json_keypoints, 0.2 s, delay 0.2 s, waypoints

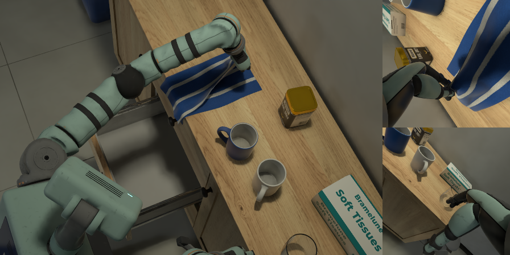R 469 -161 951, 0 0 -100, 100 0 0, 81, tips 13 -10 103, 18 89 104, 3 90 105. L 776 363 894, 42 48 -77, -23 88 42, 0, tips 12 -37 105, 19 -46 107, 4 -33 103. Camera 208 -305 2200, 23 36 -90, 91 -40 8
{"right": {"points": [469.6, -161.3, 1070.9, 419.0, -161.4, 951.0, 519.6, -161.3, 950.8], "thumb": [12.6, -10.4, 103.3], "index": [17.8, 89.0, 104.3], "middle": [3.4, 89.6, 105.3]}, "left": {"points": [725.4, 306.0, 986.7, 773.2, 371.9, 898.0, 777.9, 354.3, 889.7], "thumb": [12.3, -37.4, 104.9], "index": [18.8, -45.9, 106.6], "middle": [3.9, -33.1, 102.6]}}

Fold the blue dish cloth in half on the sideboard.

{"right": {"points": [469.5, -160.6, 1070.6, 419.0, -160.8, 950.7, 519.6, -160.7, 950.6]}, "left": {"points": [716.1, 324.3, 1027.7, 757.7, 386.4, 933.3, 763.6, 368.6, 926.4], "thumb": [17.0, -71.8, 84.9], "index": [15.4, -20.0, 92.3], "middle": [4.5, -26.2, 97.7]}}
